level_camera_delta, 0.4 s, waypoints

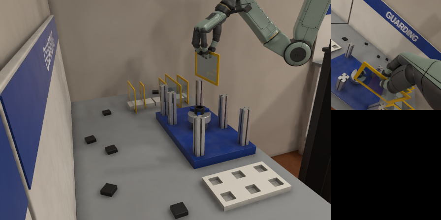R 160 225 1053, -5 100 -3, -91 -6 -42, 0, tips 22 47 149, 31 64 150, 6 64 149, -16 63 145. Base. Camera 532, -1 41 91, 100 4 0

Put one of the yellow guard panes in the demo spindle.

R521517480499500499501t501529487i495482492m500494497r500496499 B500500500
